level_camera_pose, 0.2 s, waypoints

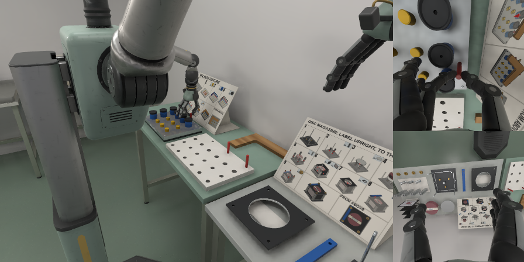R 313 123 400, 0 100 0, -50 0 87, 126, tips 0 -75 145, 23 74 147, 0 74 147, -23 74 147. L -32 549 1341, -3 100 -1, 91 3 42, 6, tips 0 14 144, 23 -77 145, 0 -10 146, -23 -77 145. Base. Camera 622, 0 45 89, 100 -1 0
R578531350500600500450500587126t500500500i500500500m500500500r500500500 L492637585497600499591503542006t500500500i500500500m500500500r500500500 B500500500

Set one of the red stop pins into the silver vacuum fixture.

L492638585498600499591503542000t500488495m500520489
